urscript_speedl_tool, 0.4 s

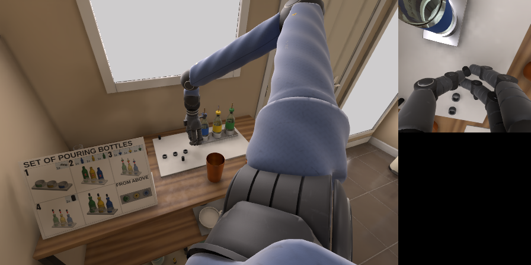R -34 621 758, 0 100 -1, 51 -1 -86, 0, tips 0 -10 175, 15 18 179, -15 1 174. Base. Head -57 36. Camera 703, 0 59 80, 100 0 0

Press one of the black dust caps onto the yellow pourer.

speedl(in_tool([0.069, 0.029, -0.210, -0.04, 0.03, 0.65]), a=5)
rq_move(255)
set_thumb([0.000, -0.002, 0.002])
set_index([0.000, -0.006, -0.003])
set_middle([0.000, 0.000, 0.000])
set_base([0.000, 0.000, 0.000])
set_head([0.00, 0.00])
